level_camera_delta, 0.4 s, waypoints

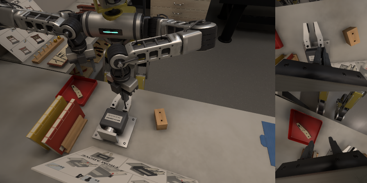R -256 487 536, -1 100 0, 95 1 30, 50. L -72 500 379, 0 100 0, 80 0 -60, 4. Base. Camera 638, -3 77 63, 100 4 0

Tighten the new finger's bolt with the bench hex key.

R500500500500500500499 L503500495500604500496
